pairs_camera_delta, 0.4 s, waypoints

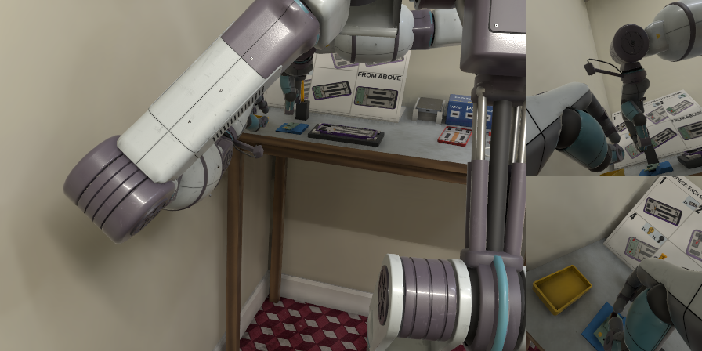R 70 -166 1496, -3 93 36, 10 -36 93, 0, tips 24 43 133, 27 73 135, 9 54 85. L -2 -153 1391, 43 5 90, 1 100 -6, 0, tips 22 -45 154, 25 -71 155, 9 -55 93. Base. Camera 1254, 3 -93 -37

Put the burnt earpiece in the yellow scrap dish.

R: position x=-49 y=-8 z=+15 rotation rx=+0.5 ry=-6.2 rz=-1.9 grip=+1 thumb thumb_x=+0 thumb_y=+2 thumb_z=-1 index index_x=+0 index_y=-2 index_z=-1 middle middle_x=+0 middle_y=+0 middle_z=+0 | L: position x=+0 y=+0 z=+0 grip=+1 thumb thumb_x=+0 thumb_y=+0 thumb_z=+0 index index_x=+0 index_y=+0 index_z=+1 middle middle_x=+0 middle_y=-1 middle_z=+0 | base forward=+0 left=+0 turn_left=+0.0
